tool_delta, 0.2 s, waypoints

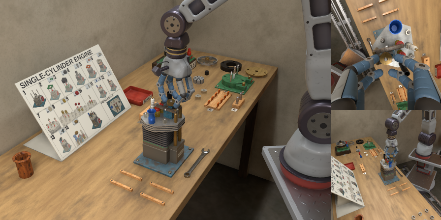R 32 530 940, 0 100 0, -70 0 71, 32, tips 19 -21 146, 18 27 147, -18 13 142, -18 -14 142. Base. Camera 761, 0 52 86, 100 0 0

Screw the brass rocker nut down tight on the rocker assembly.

R500501500500500500509t500494500i500504499m500513504r500489504 B500500500
